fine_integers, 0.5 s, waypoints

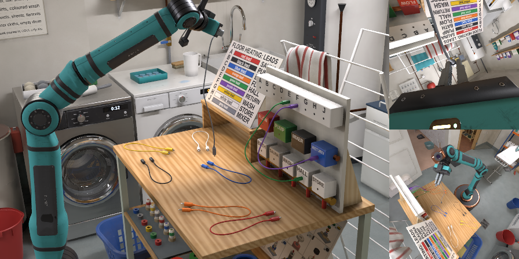R 694 -141 565, 83 35 -44, -26 93 24, 12. Camera -379 -1627 932, 50 78 -37, 83 -56 -4
69421,-14113,56492,-1283,20480,4176,1234

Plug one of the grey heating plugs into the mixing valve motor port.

69421,-14113,56497,-1282,20482,4176,0
